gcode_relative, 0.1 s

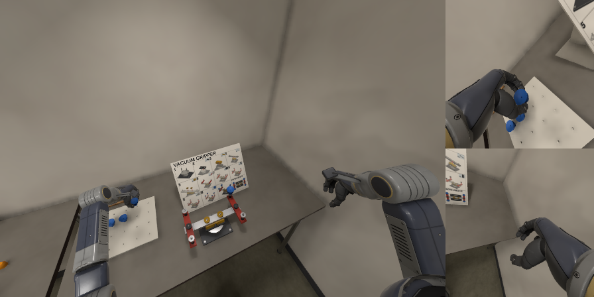R 393 -390 366, 0 0 -100, 92 -39 0, 44, tips 15 18 124, 24 76 125, 6 76 125, -10 40 66, -22 39 59. L 559 398 157, 1 0 -100, -100 -9 -1, 28, tips 15 -24 124, 25 -67 125, 6 -68 125, -10 -42 56, -22 -41 51. Base. Camera 120 -6 802, 79 -5 -61, -7 -100 0

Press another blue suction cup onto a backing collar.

T1 G91 G1 X0.0 Y0.0 Z0.0 A0.0 B0.0 C0.0 S44.2
T2 G91 G1 X-4.8 Y-21.2 Z6.7 A0.0 B0.0 C0.0 S13.6
